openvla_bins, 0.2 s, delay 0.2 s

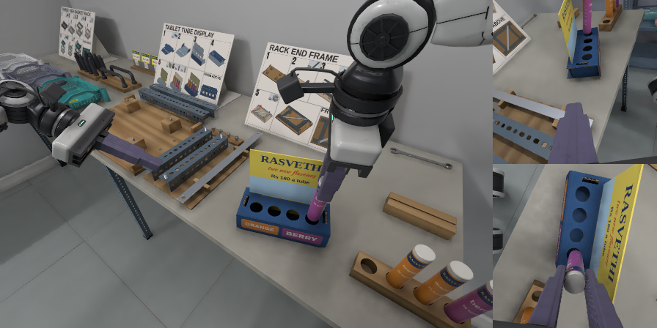R 141 40 398, 4 64 77, 25 -75 61, 27. L -205 0 501, 82 43 38, -8 74 -67, 0. Base. Camera 473, 0 -75 -67

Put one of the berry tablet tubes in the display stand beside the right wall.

127 132 130 128 128 128 0 128 128 128 128 128 128 0 128 128 128
